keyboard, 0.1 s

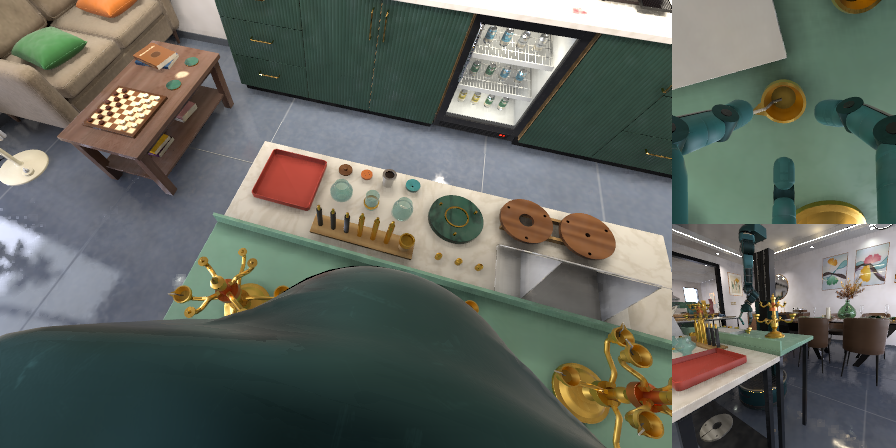R -10 869 114, 1 100 -1, -89 0 -45, 55, tips 0 -36 152, 31 18 152, -31 18 152. Base. Camera 1719, 0 89 46, 100 0 0

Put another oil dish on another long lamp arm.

> f5 e1 j1 x1
